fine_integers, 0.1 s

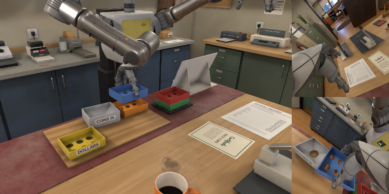R 476 -352 132, 1 0 -100, -100 4 -1, 96, tips 9 -9 133, 25 103 136, 7 104 135, -11 104 132. L 750 61 454, 0 0 -100, -100 0 0, 104, tips 9 10 133, 25 -112 135, 6 -113 135, -11 -113 131. Camera 1186 -882 505, -68 61 -42, 67 75 1
47629,-35233,13220,-21763,22627,-121,9580,893,-878,13334,2536,10289,13557,696,10355,13531,-1089,10397,13154,74957,6122,45385,22215,-22212,-52,10370,877,991,13309,2491,-11246,13485,649,-11256,13531,-1138,-11320,13131

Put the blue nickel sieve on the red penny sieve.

49121,-28633,12751,-21693,22574,0,8079,994,3126,13635,2389,7966,13583,646,8944,13455,-1092,9803,13229,74943,6103,45368,22216,-22213,-24,10370,877,991,13309,2492,-11246,13485,649,-11256,13531,-1138,-11320,13131
